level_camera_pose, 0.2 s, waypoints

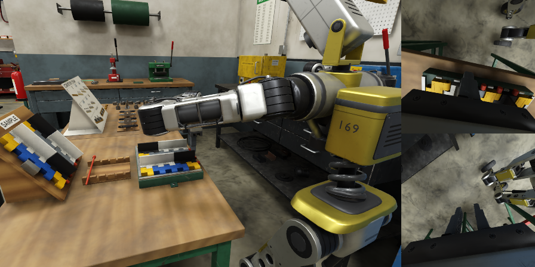R 465 259 941, 0 100 0, 2 0 -100, 28. L -24 371 843, 1 100 0, 30 0 -95, 0. Base. Camera 412, 1 34 94, 100 -2 0
R616565485500600500502500400028 L494593461501600500530500405000 B500500500

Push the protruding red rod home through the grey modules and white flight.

L494591461500600500531500405000
